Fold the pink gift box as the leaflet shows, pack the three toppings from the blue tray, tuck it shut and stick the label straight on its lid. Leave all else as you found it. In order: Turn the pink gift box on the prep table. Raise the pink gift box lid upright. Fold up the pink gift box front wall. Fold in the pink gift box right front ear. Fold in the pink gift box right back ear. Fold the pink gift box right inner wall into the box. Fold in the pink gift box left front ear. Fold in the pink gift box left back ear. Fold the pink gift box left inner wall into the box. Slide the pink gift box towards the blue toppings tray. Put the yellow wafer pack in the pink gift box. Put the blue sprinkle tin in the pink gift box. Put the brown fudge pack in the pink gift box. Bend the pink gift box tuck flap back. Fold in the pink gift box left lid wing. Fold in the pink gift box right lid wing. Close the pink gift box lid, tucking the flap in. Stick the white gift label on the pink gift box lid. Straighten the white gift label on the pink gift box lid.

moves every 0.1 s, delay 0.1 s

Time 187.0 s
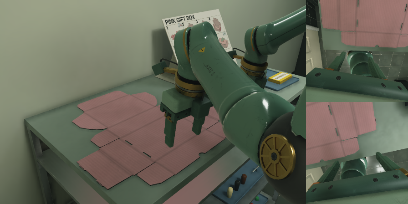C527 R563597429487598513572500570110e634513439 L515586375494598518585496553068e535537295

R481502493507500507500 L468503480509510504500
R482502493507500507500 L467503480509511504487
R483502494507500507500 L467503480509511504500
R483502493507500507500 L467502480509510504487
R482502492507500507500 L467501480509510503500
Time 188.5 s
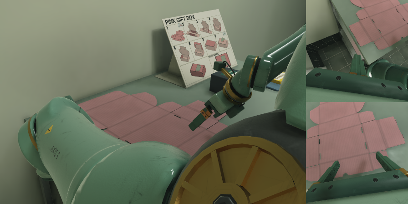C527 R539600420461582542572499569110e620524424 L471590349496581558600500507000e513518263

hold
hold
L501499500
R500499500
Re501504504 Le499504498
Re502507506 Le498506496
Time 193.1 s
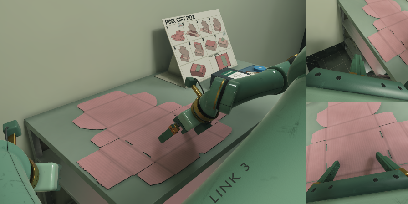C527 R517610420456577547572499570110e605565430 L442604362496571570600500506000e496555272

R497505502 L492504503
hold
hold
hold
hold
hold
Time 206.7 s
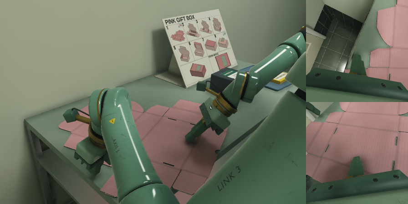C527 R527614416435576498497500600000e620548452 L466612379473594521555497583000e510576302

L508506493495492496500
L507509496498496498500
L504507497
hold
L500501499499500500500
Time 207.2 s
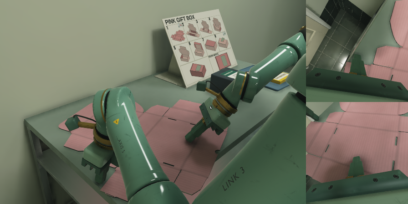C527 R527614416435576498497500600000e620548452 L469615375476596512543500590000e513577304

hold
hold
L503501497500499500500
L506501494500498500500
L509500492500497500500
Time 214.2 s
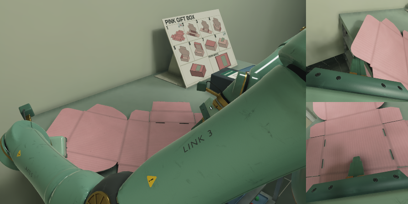C527 R527614416435576498497499600000e621548452 L435608395488564576599501515000e493562304

L508472501500505500500
L510472501501505499500
L512473501501505499500
L512474501500505500500
L512475501499505500500
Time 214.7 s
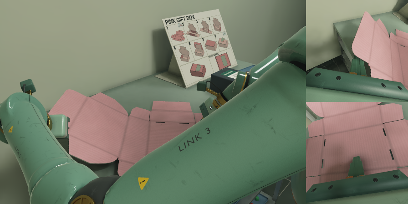C527 R527614416435576498497499600000e621548452 L441592395496565576600501505000e489557298

L513477501498505500500
L513480501498504499500
L511484501498503499500
L508489501498503500500
L505494501
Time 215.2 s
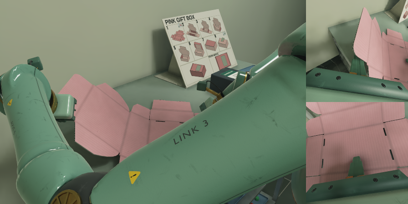C527 R527613416435576498497499600000e621548452 L447583395501568574600501498000e487553295

hold
hold
hold
L504495502
L508490503499501500500
L513486504498502500500
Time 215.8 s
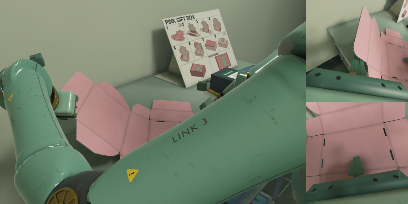C527 R526613416435576499497499600000e621548452 L448581395501568573600501498000e486553295

L517483504497501500500
L521481503496501500500
L523481501496501500500
L525482500496501500500
L526483499496500500500
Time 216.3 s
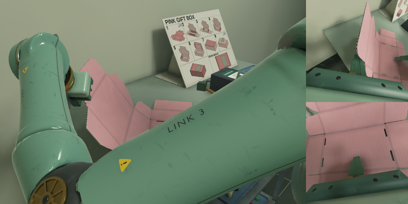C527 R526613416435576499497499600000e621548452 L457573396502572570600501496000e484549294

L527484499497500500500
L528485499497501499500
L529487499496501499500
L530489499496500500500
L530491499496500500500
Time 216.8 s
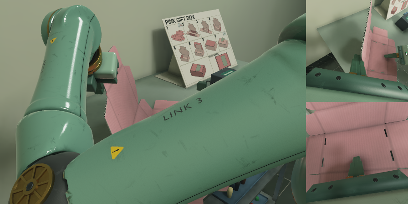C527 R526614416435576499497499600000e621548452 L472565395503576565600500495000e482545292

L530492499496500500500
L530493499496500500500
L531494499497501500500
L532496499497501499500
L532497500497500499500
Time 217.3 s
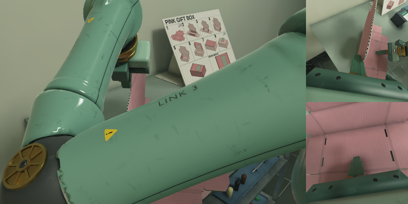C527 R526613416435576499497499600000e621548452 L489560394502581559600501495000e480542295

L531498500497500500500
L528499500
L522501500499500499500
L516501501
L509500502499500499500
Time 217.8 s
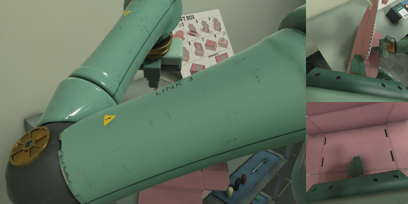C527 R526613416435576499497499600000e621548452 L502560393501583556600501495000e480542299

L504500502
hold
hold
L510502501499501499500
L519505500499502499500
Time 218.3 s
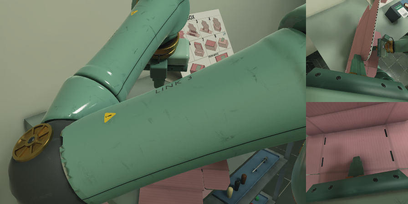C527 R526613416435576499497499600000e621548452 L505560393501583556600501495000e480542300

L525507500498502499500
L528508499498502499500e504509514
L526508500498501499500
L521507499498500499500
L511503499
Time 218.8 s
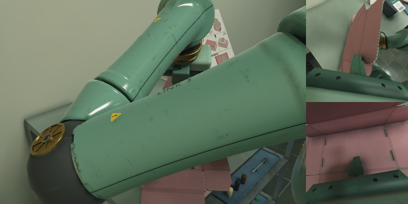C527 R527614416435576498497499600000e621548452 L517564392503584553600501492000e481545305

L504501500
hold
hold
L494498499
L488495499501500500500
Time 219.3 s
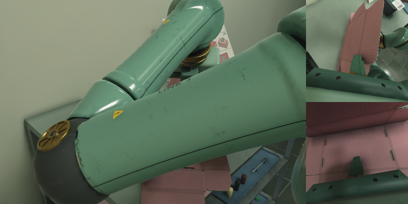C527 R527614416435576498497499600000e621548452 L520565392504585553600500492000e481546307

L481493499
L476492500501499500500
L472492501502499500500
L471493501502500500500
L470495501502500500500
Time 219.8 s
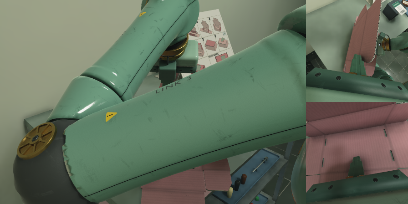C527 R527614416435576498497499600000e621548452 L508561392503584555600501493000e480543301

L469497502502500500500
L469499502502500500500
L469500502503499500500
L471501503503499500500
L473502503503500500500e503505496
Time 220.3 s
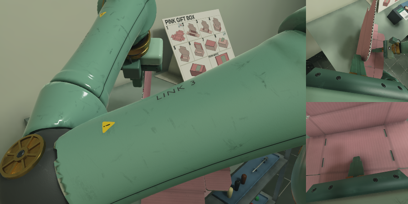C527 R527614416435576498497499600000e621548452 L491560393504581558600500493000e479541295

L479503503
L485503502502500500500
L492501501
hold
hold
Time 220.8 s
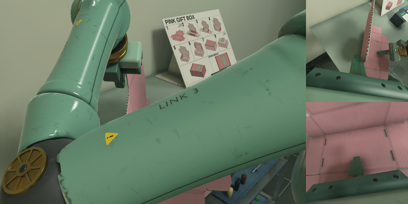C527 R527614416435576498497499600000e621548452 L483561394504579561600500493000e480543293

L507499500499500500500
L514497500498500500500
L522497499498500500500
L527497498497500500500
L531498498497500500500
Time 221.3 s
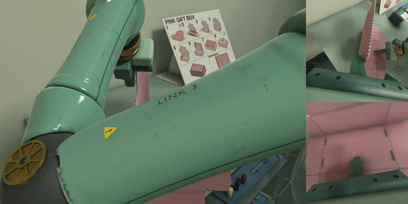C527 R527614416435576498497499600000e621548452 L490560394504581559600500493000e480542295

L534499499497500500500
L535502498497501500500
L534504497
L534506497498500500500
L534508498498500500500
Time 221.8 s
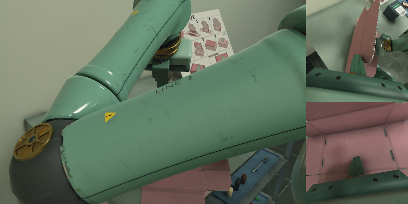C527 R527614416435576498497499600000e621548452 L508561393503583555600501493000e480542300

L533510498498500499500e506510516
L532512497498500499500
L529513497498501500500
L525513498498501500500
L520511498498500500500
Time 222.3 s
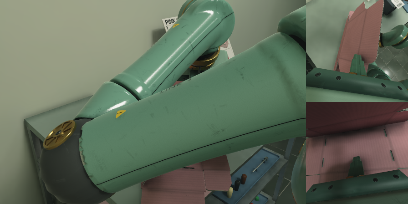C527 R527614416435576498497499600000e621548452 L525567391503585552600501493000e482547308

L515509498
L508505499
L503502500
hold
hold
L493496501
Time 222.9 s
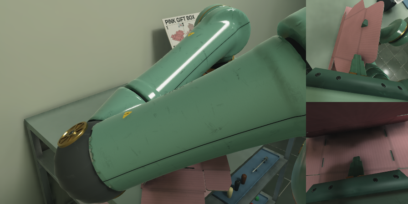C527 R527614416435576498497499600000e621548452 L531570391503586551600501493000e484549312

L486492501
L477489502501500499500
L471487502502500499500
L466486502502500500500
L464487501502500500500
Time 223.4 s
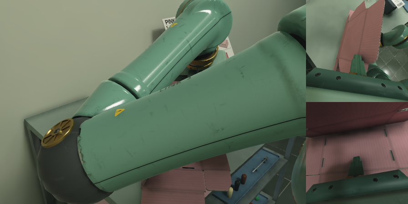C527 R527614416435576498497499600000e621548452 L520565392504585552600500493000e481544305

L463488501503500500500e497494480
L462490501503500500500
L460495501502500500500
L460499500502500500500
L461500497503499500500
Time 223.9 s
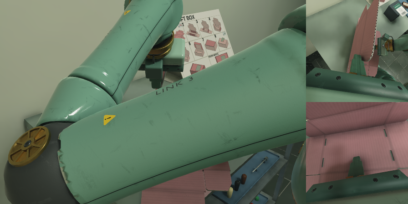C527 R527614416435576498497499600000e621548452 L501560392504583556600500492000e479541297

L465499493503499500500
L475499484
L485500477501500500500
L494499476501500500500
L499499479e505495476
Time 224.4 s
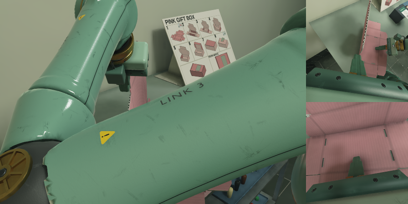C527 R527614416435576498497499600000e621548452 L485560386504581559600500493000e480538285

L501499488
L500500497500500500500
hold
hold
L496499498500503500500
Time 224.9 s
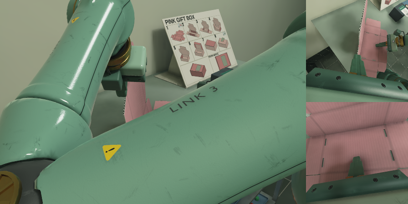C527 R527614416435576498497499600000e621548452 L485560380504580559600500493000e481537279

L491497497500507500500
R499504499500500501500 L486497495500510500500
L483498494500513500500
R500504499499500501500 L482499494500515500500
R500504499499500501500 L481499495500516500500
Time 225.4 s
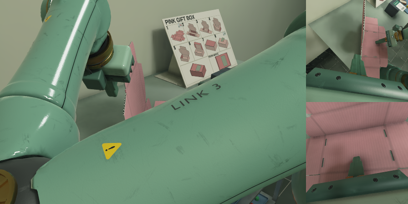C527 R527614416434575499497499600000e621549452 L480558378513580558598500478000e481535278

R500504499500500502500 L484498498500516500500
R500504499500500502500 L488498501500516500500
L491500503500516503500
R500504500499499501500 L493502505501515505500
R500504500499499502500 L495506507502515506500
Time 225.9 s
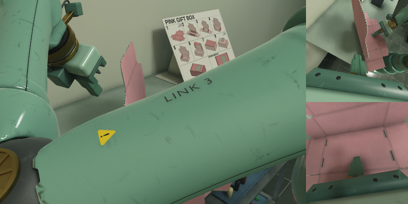C527 R527614415431572499497499600000e623550451 L472558377529580552586502450000e479536284

R500505500500500502500 L496508507502514507500
R501505499 L496511508502514507500
R501505499500500501500 L496513509502514507500
R501505500500500501500 L497516509502515507500
R501505501500500501500 L499517508502515507500
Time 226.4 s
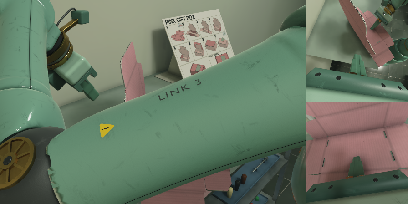C527 R527613415427569498496499600000e626552451 L470564382533582546566515426000e479540294

R501505501500500501500 L501519508503514507500
R500505501499501501500 L502520508503514507500
R500505501499501501500 L502520507502514506500
R501505500500500501500 L504521507502513505500
L508525508503512504500
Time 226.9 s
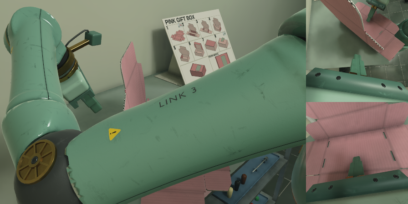C527 R527613415425566497497500600000e628554450 L470573385535584541543524413000e481544300

R501505501500500501500 L511529509503512502500
R501505501500500501500 L514532510503511501500
R501505501500500501500 L517535512503510501500e515522514
L520536512503510500500
R500505500500500500500 L520535511502509500500
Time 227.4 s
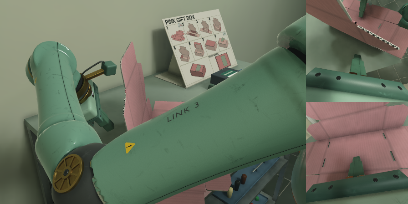C527 R527613415422562497496500600000e630555449 L477590390540583537522531407000e487554306

R500505500500500500500 L517530509502507501500
R501505500500501500500 L513522507502506501500
L507512503
R501505501500500499500
hold
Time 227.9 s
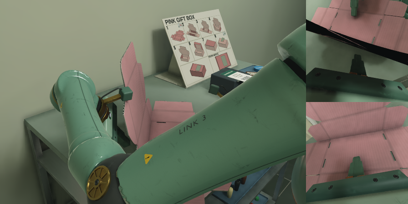C527 R527613415420561498497500600000e631556448 L485604395545582535510534406000e493561311

hold
L502499501
L506498501500500501500
L509498500500500502500
L511497499500500502500
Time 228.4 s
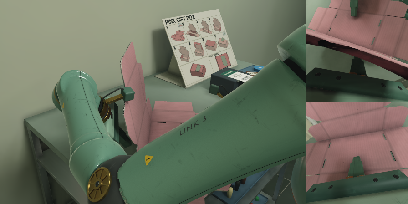C527 R527613415420560497496500600000e631556448 L486603395544583535510534407000e493561311

L513497499500500502500
L514497499500500503500
L514498499500500506500
L513498499501500508500
L513499499501500509500
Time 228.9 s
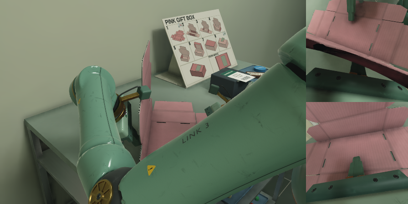C527 R527613415420560497496499600000e631556448 L493602394538586535508535407000e494563307

L513501499500500509500
L513502499500501510500
L513504499501501510500
L513505499501500509500
L512505499500500508500
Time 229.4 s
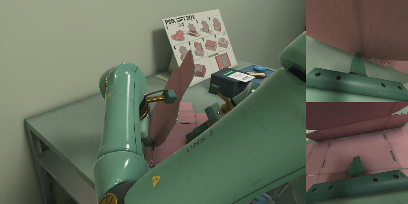C527 R527613415420560497496499600000e631556448 L500603393520591537500537407000e497566303

L509505499500500507500
L507505499500500505500
L505504499500501502500
hold
hold
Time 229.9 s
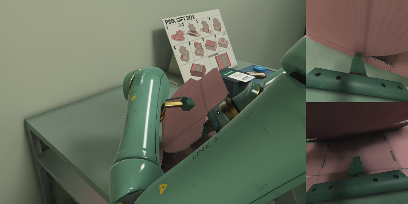C527 R527613415420560497496499600000e631556448 L503604393511592537497538408000e499567302

L503502499
L505503498499499500500
L504503498
hold
L501502499
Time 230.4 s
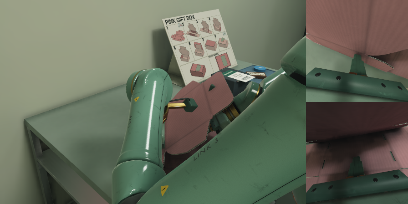C527 R527613415420560497496499600000e631556448 L505605393510592537497538407000e499568302

hold
L500501499500500499500
L497499499499500497500
L494496499499500494500
L489494500499501491500
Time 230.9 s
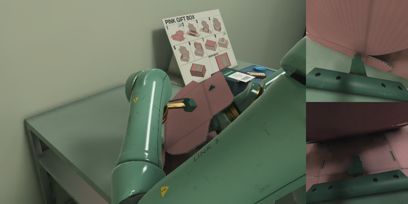C527 R527613415420560497496499600000e631556448 L504604393512592537499538407000e498567301

L486494501499501489500
L482496502499500487500e494494507
L480497503499500486500
L480498502499499487500
L480499499500498489500
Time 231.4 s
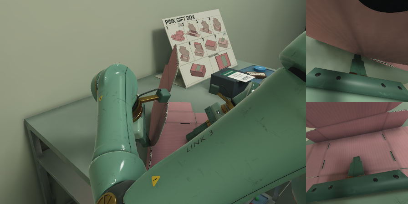C527 R527613415420560497496499600000e631556448 L496602393531588536505536407000e495564304

L483499494500497493500
L486497489499495497500
L487494486499494499500
L487491485499494499500
L486490485499494499500
